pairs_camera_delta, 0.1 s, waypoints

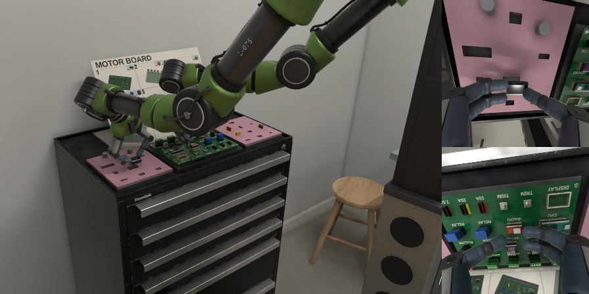R -88 -22 1325, -4 88 47, -78 26 -57, 22, tips 0 -20 129, 12 19 130, -12 19 130. L -251 36 1202, 8 86 50, 78 -37 51, 21, tips 0 20 129, 12 -19 131, -12 -19 131. Base. Camera 593, 3 -90 -43

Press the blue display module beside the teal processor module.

R: position x=+5 y=-17 z=+3 rotation rx=+0.9 ry=+3.2 rz=+9.9 grip=+15 thumb thumb_x=+0 thumb_y=-10 thumb_z=+0 index index_x=+0 index_y=+10 index_z=+0 middle middle_x=+0 middle_y=+11 middle_z=+0 | L: position x=+31 y=-21 z=+3 rotation rx=+0.0 ry=+0.9 rz=+0.6 grip=-15 thumb thumb_x=+0 thumb_y=-7 thumb_z=-3 index index_x=+0 index_y=+5 index_z=-2 middle middle_x=+0 middle_y=+5 middle_z=-2 | base forward=+0 left=-1 turn_left=+0.0
